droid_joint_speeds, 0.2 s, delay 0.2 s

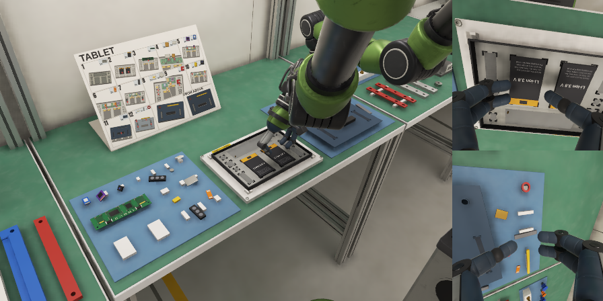R joints 10 19 72 -9 -106 -13, 599 -330 93, 39 -6 -92, 92 8 39, 29, tips 0 -24 129, 12 23 130, -12 23 130. L joints -45 25 50 -27 -105 -43, 448 -76 34, 0 0 -100, -3 100 0, 48, tips 0 33 130, 12 -32 131, -12 -32 131. Torso joints 814. Base. Camera -127 552 722, 61 -47 -64, -59 -80 2

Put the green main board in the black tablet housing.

[0.00, 0.00, 0.00, 0.00, 0.00, 0.00, 0.77, 0.000, 0.000, 0.000, 0.000, 0.000, 0.000, 0.000, 0.000, 0.000, 0.44, -0.02, 0.04, 0.12, -0.11, 0.20, 0.64, 0.000, 0.017, 0.008, 0.000, -0.005, 0.000, 0.000, -0.005, 0.000, 0.000, 0.000, 0.000, 0.00]
